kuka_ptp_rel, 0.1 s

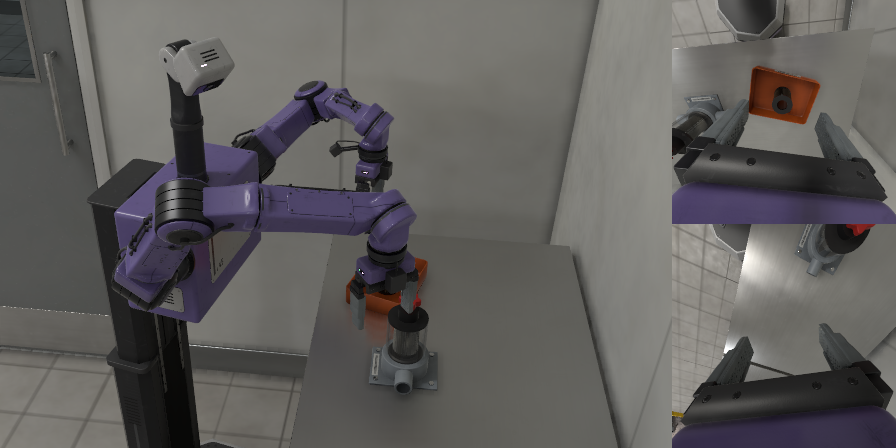R joints 152 20 34 88 -3 -95 103, 517 -175 320, 0 0 -100, 69 72 0, 93. L joints 134 80 69 131 -24 -128 93, 358 292 251, 0 0 -100, 6 100 0, 94. Torso joints 819. Base. Camera 776 -1259 1238, -26 80 -55, 95 32 2

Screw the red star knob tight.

R: PTP_REL {A1 0.00, A2 0.07, A3 -0.03, A4 -0.05, A5 -0.01, A6 -0.08, A7 -0.20}
L: PTP_REL {A1 -0.02, A2 -0.08, A3 0.00, A4 -0.03, A5 -0.02, A6 0.05, A7 0.00}
